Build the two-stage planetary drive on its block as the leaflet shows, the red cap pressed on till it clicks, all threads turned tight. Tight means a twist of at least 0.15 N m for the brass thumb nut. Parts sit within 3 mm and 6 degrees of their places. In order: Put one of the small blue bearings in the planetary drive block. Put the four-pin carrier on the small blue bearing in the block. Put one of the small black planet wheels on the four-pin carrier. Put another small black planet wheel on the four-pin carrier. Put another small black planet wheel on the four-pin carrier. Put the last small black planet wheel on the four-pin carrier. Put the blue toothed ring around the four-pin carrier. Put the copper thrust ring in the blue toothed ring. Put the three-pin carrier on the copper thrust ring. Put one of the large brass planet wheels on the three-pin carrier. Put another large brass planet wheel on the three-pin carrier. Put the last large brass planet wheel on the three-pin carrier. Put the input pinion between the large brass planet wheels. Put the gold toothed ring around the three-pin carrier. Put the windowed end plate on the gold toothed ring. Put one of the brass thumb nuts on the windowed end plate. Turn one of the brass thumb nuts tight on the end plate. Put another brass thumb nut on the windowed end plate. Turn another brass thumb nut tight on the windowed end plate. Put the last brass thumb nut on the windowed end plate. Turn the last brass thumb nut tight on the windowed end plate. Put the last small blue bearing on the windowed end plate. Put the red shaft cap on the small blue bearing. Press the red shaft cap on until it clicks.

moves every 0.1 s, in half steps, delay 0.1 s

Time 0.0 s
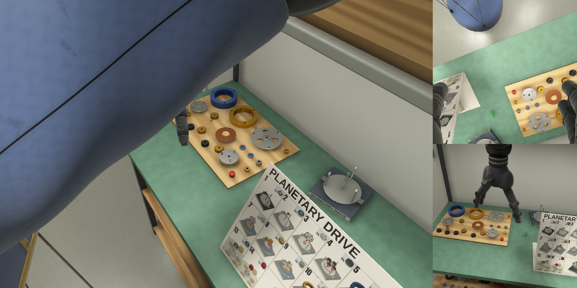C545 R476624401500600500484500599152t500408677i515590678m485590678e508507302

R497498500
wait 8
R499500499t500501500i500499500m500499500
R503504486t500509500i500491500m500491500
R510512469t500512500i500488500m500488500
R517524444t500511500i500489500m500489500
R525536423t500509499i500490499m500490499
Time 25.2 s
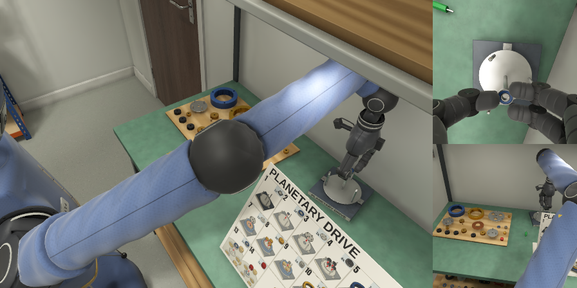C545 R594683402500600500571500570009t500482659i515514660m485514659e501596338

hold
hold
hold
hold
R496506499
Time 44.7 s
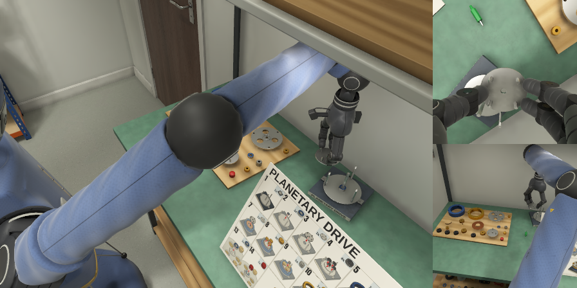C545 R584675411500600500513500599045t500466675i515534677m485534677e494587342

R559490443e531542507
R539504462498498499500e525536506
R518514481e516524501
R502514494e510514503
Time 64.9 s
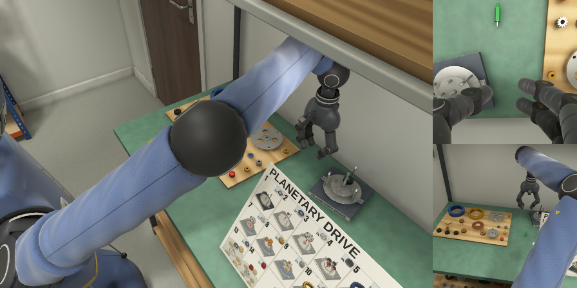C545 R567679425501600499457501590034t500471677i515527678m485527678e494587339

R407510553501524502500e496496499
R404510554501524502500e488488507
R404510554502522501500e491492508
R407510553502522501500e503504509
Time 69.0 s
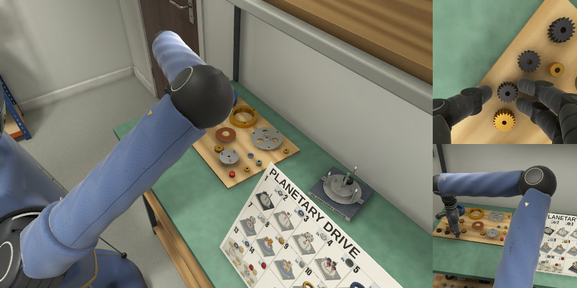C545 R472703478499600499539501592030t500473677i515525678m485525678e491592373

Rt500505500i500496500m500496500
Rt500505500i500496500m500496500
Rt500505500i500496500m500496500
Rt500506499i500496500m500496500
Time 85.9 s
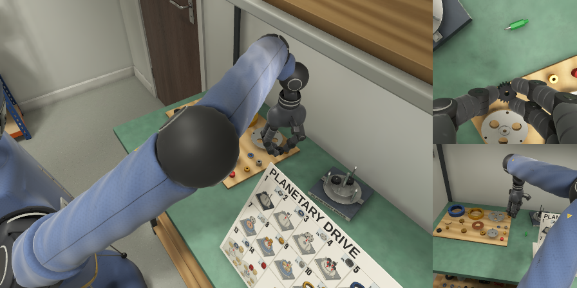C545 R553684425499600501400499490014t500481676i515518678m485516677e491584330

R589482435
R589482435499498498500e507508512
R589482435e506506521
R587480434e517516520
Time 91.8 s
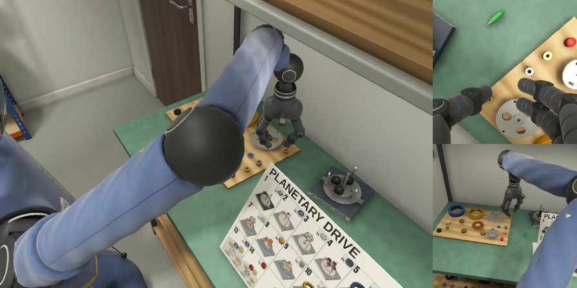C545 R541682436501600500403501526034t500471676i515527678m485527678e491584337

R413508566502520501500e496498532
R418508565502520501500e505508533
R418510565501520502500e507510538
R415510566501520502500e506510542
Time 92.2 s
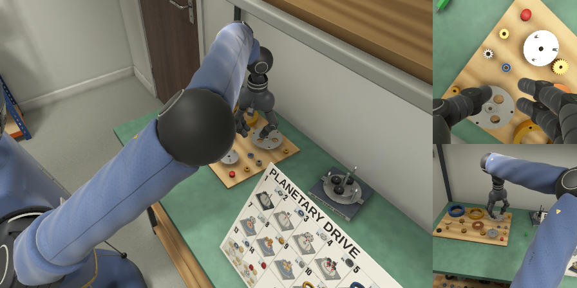C545 R524684449500600500408501540034t500471676i515527678m485527678e490583344

R415508566502520501500
R413508566500518500500
R415508566499518502500
R415510566501520502500e485496556
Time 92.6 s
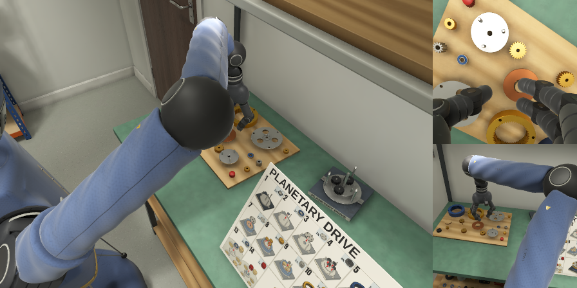C545 R506686463501600499415501553034t500471676i515527678m485527678e490585355

R416510564502520501500e471484554
R414506564502520501500e477492556
R415508566502520501500e488508559
R417510567502520501500e492514562
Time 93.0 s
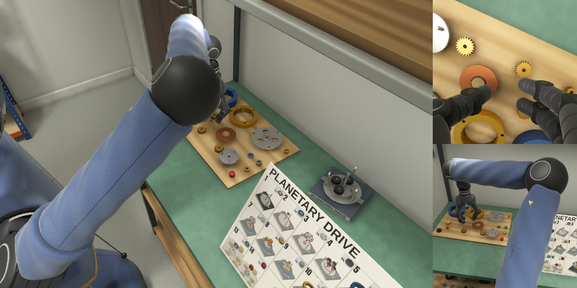C545 R489689477500600500424501565034t500471676i515527678m485527678e484583367

R415510566502520501500e490516566
R415508566501518502500e488516567
R416508564499518502500
R416510562500520500500
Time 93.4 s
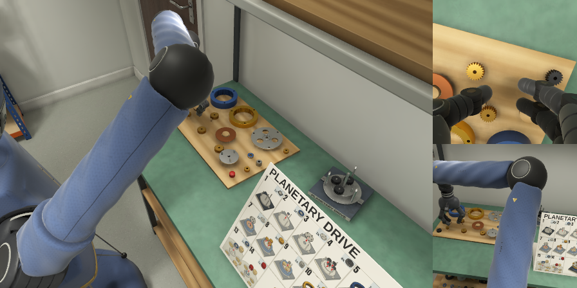C545 R472691491500600499434500575034t500471676i515527678m485527678e481585382

R421508560502518501500
R437506548502514501500
R459504531502510501500e488508534
R478502516
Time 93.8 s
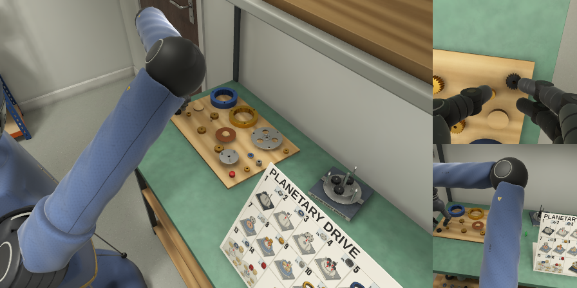C545 R459693501500600500443500582034t500471676i515527678m485528678e477587392

R493498504
hold
hold
R498512501
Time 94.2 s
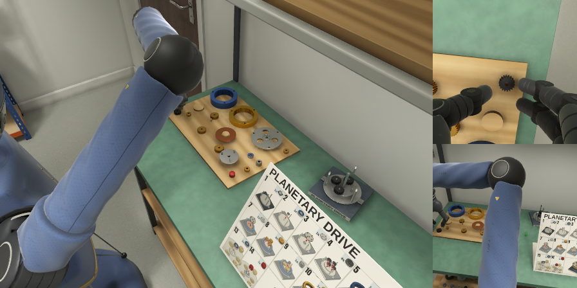C545 R458693501500600500443500582034t500471676i515527678m485528678e477587393

R498528501
R499542502
R498544501
R498536501
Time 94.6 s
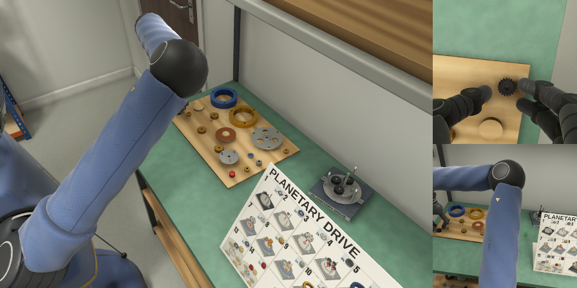C545 R458701501500600500443500582034t500471676i515527678m485528678e480592395

R498522501
hold
hold
Rt500503500i500496500m500497500
R498498499t500504500m500496500
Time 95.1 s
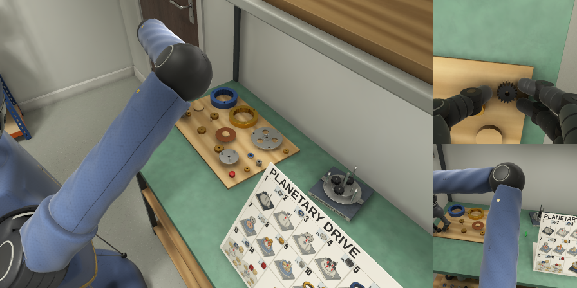C545 R458704501500600500443500582034t500471676i515527678m485527678e481593395

hold
Rt500504500i500496500m500496500
Rt500504500i500496500m500496500
Rt500504500i500496500
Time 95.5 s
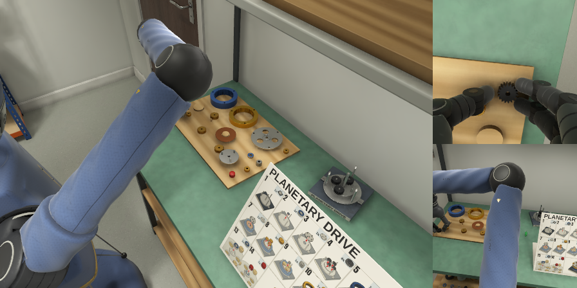C545 R458703501500600500443500582025t500475676i515523678m485523678e481593395

Rt500504500i500496500m500496500
Rt500504500i500496500m500496500
Rt500504500i500496500
Rt500499500i500500501m500496500
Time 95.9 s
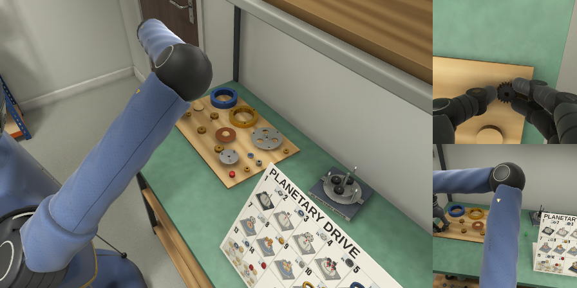C545 R458703501500600500443500582018t500478677i515519678m485519678e481593395

Rt500504498i500497499m500498499
Rt500509496i500493497m500494498
R498500501t500514495i500490496m500492497
Rm500492497
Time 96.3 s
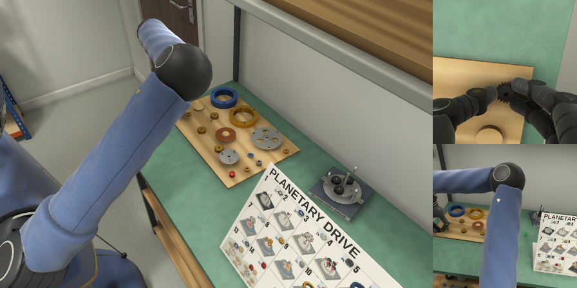C545 R458704501500600500443500582015t500479676i515517678m485518678e481593395

Rm500491497
R498496501i500490497
R498490501
R498484501
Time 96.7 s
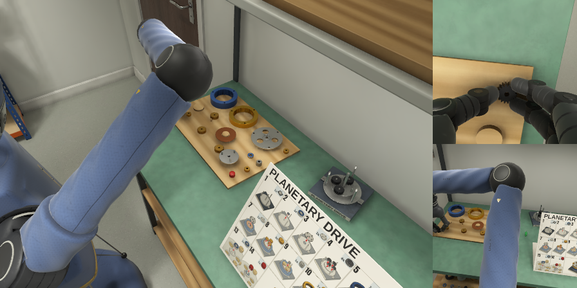C545 R458703501500600500443500582014t500480676i515517678m485517677e481593395

R499476498500502500500
R512470487498506499500e494486486
R530466476498512499500e502484471
R554470460500520500500e520492454
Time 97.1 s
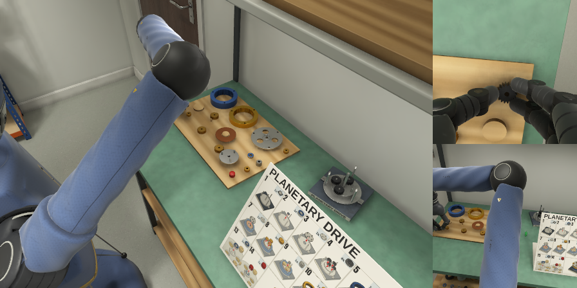C545 R461698499500600500447500584014t500480676i515517678m485517677e480590391

R571480446500524500500e534500441
R579486440500526500500e522488436
R577484440500528500500e507476435
R575482439498528499500e510482438
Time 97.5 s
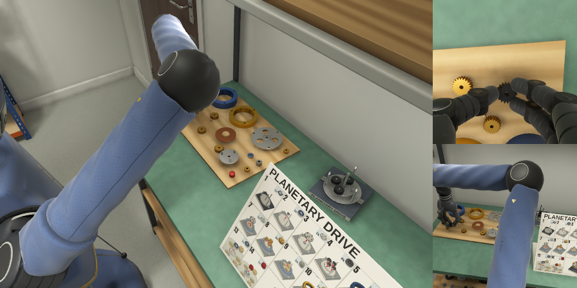C545 R477694487500600500463499593014t500480676i515517678m485517677e485587377

R577484440498528499500e522498442
R581486441498528499500e526504443
R581484441501530498500e523506444
R579482440501530498500e521504446
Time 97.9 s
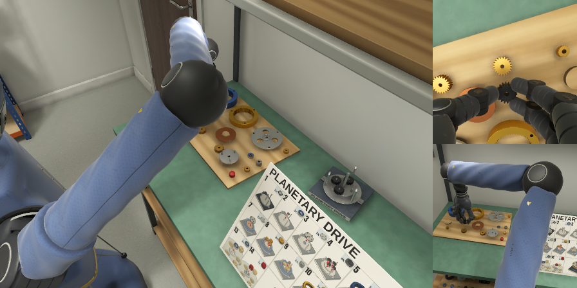C545 R495691474499600500484500599014t500480676i515517678m485517677e489587364

R576484442498528499500e504492451
R577484440498528499500e493480456
R576484442499528498500e499488456
R579482440499528498500e510500455
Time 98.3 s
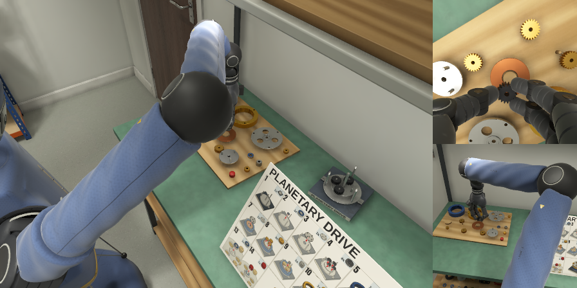C545 R511688462500600500504500600014t500480676i515517678m485517677e490584353

R579484440498528499500e515508458
R579484440500528500500e514510460
R577484440499528498500e511510464
R577484440499528498500e510508467
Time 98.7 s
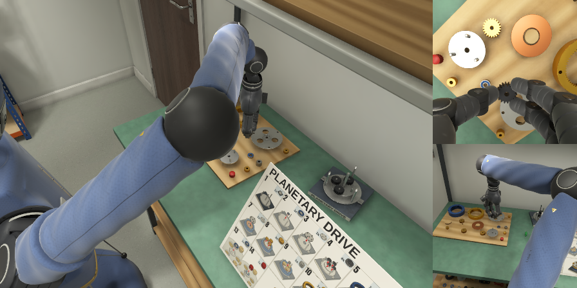C545 R528686449499600500525500597014t500480676i515517678m485517677e492586344

R576484442498528499500e511508472
R578484442498528499500e511510476
R579484440499528498500e511512478
R577484440499528498500e506508481
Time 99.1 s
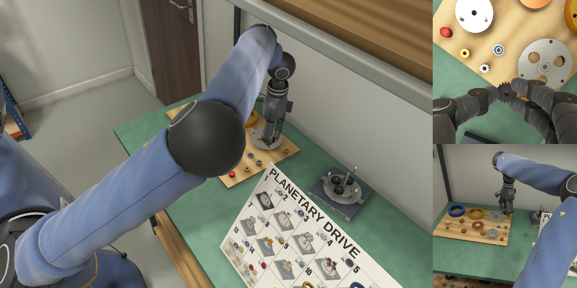C545 R546683436499600500544500590014t500480676i515517678m485517677e494587338

R577482440499528498500e492492491
R577482440499528498500e492490500
R576480442499528498500e502502499
R577484440498528499500e513516500
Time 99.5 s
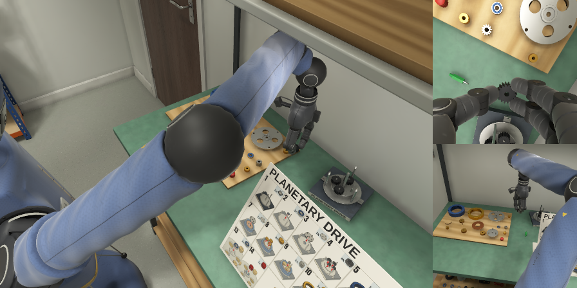C545 R562680423500600500562500579014t500480676i515517678m485517677e493586335

R579486440500528500500e513516504
R579486440499528498500
R576482442499528498500
R576480442499528498500
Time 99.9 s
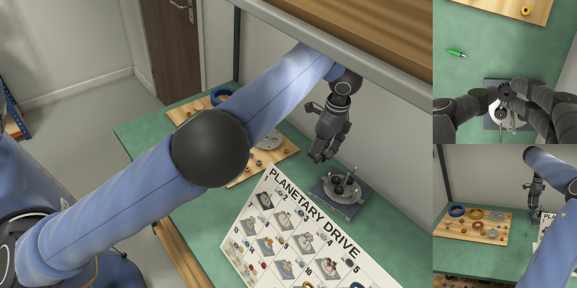C545 R579677411499600500577500564014t500480676i515517678m485517677e496589336

R576482442499526498500
R571486444499526498500
R561492452499524498500
R541506469499516498500
